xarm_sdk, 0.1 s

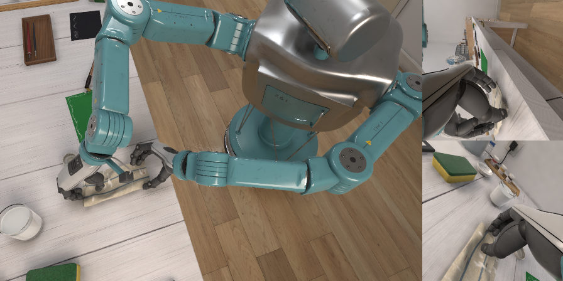R 722 -375 765, -2 2 -100, 73 -68 -3, 30, tips 15 26 124, 21 71 125, 4 70 125. L 626 -286 765, 53 -49 -69, 64 77 -6, 53, tips 15 -13 124, 21 -80 125, 4 -81 125. Camera 840 -50 1430, -49 -16 -86, -42 91 7
right.set_servo_cartesian([722.0, -374.8, 765.1, -178.3, -0.1, 46.8])
right.set_gripper_position(263)
right.move_thumb(15.1, 25.9, 124.1)
right.move_index(21.0, 71.1, 125.1)
right.move_middle(4.0, 70.0, 125.0)
left.set_servo_cartesian([626.3, -285.8, 765.3, -174.8, 46.1, 144.0])
left.set_gripper_position(467)
left.move_thumb(14.9, -12.8, 124.3)
left.move_index(21.3, -80.4, 125.3)
left.move_middle(4.1, -80.8, 125.3)

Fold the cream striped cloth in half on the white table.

right.set_servo_cartesian([718.9, -371.7, 762.0, -177.8, -0.3, 46.8])
right.set_gripper_position(221)
right.move_thumb(15.0, 28.8, 123.6)
right.move_index(21.0, 68.4, 125.0)
right.move_middle(4.0, 68.1, 125.0)
left.set_servo_cartesian([627.1, -285.4, 763.4, -175.3, 46.0, 143.7])
left.set_gripper_position(461)
left.move_thumb(14.9, -13.2, 124.3)
left.move_index(22.3, -80.4, 125.3)
left.move_middle(4.2, -80.9, 125.3)
